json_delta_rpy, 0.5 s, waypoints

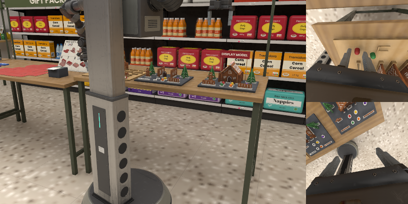R 422 -341 1248, 0 0 -100, 0 -100 0, 110. L 274 654 891, 0 -26 -97, 100 0 0, 34. Base. Camera -990 -1055 1285, 73 61 -31, 65 -76 0

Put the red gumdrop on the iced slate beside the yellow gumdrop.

{"right": {"position": {"x": 0.0, "y": -0.2, "z": 0.0}}, "left": {"position": {"x": 0.7, "y": -3.1, "z": -11.5}, "rotation": {"roll": 0.0, "pitch": 0.1, "yaw": 0.0}, "grip": 0.10}}
